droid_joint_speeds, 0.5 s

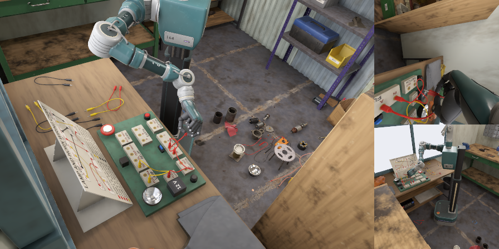R joints 94 8 -114 110 25 -64 42, 508 153 951, 65 -22 -73, 31 95 -1, 0, tips 15 36 106, 19 56 108, 7 45 62, -10 43 55, -22 42 50. Torso joints 716. Base. Camera 1211 182 1791, -67 -3 -74, -19 97 14

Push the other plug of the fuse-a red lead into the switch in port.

[-0.39, -0.23, -0.10, -0.47, -0.58, -0.22, 0.11, 1.00, -0.001, -0.005, 0.003, 0.000, -0.001, -0.002, 0.000, 0.000, 0.000, 0.000, 0.000, 0.000, 0.000, 0.000, 0.000, 0.011, 0.000, 0.000, 0.000]
